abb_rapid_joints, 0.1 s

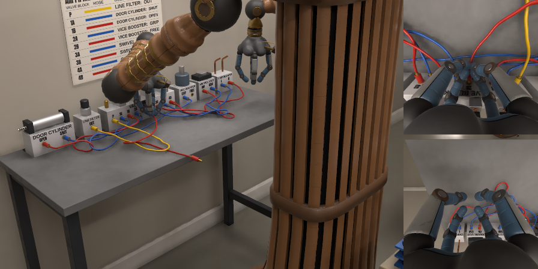R joints 76 87 -108 124 75 -75 6, 532 -381 138, 5 0 -100, 70 71 3, 33, tips 0 -26 179, 27 0 179, 0 27 179, -27 0 179. L joints 19 53 -72 81 47 -97 10, 728 10 53, 5 0 -100, -74 67 -3, 0, tips 0 8 179, 13 -1 180, 5 -11 175, -11 0 174. Torso joints 384. Base. Camera -836 1109 766, 69 -60 -40, -67 -74 -4
T_ROB_R: MoveAbsJ [75.5,87.4,-108.3,124.3,75.0,-74.6,6.0], vmax, fine, tool0;
T_ROB_R: g_MoveTo 33.1;
T_ROB_R: Set_thumb [0.0,-26.2,178.8];
T_ROB_R: Set_index [26.7,-0.3,179.2];
T_ROB_R: Set_middle [-0.2,26.5,178.9];
T_ROB_R: Set_ring [-26.9,-0.2,179.3];
T_ROB_L: MoveAbsJ [18.8,52.7,-71.7,81.3,47.4,-97.3,10.4], vmax, fine, tool0;
T_ROB_L: g_MoveTo 0.0;
T_ROB_L: Set_thumb [0.0,8.0,178.7];
T_ROB_L: Set_index [13.3,-1.0,180.1];
T_ROB_L: Set_middle [5.0,-11.2,174.6];
T_ROB_L: Set_ring [-10.8,0.4,174.3];
Set_torso [383.7];
Set_base [0.0,0.0,0.0];

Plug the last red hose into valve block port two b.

T_ROB_R: g_MoveTo 33.3;
T_ROB_R: Set_thumb [0.0,-27.0,179.1];
T_ROB_R: Set_index [26.7,-0.1,179.5];
T_ROB_R: Set_middle [-0.3,26.1,178.3];
T_ROB_R: Set_ring [-26.7,-0.2,179.2];
T_ROB_L: MoveAbsJ [18.5,52.7,-71.6,80.5,47.2,-96.7,10.0], vmax, fine, tool0;
T_ROB_L: Set_thumb [0.0,-5.3,170.5];
T_ROB_L: Set_index [-9.0,0.0,166.8];
T_ROB_L: Set_middle [-0.1,-0.9,168.3];
T_ROB_L: Set_ring [-1.3,-0.1,169.0];
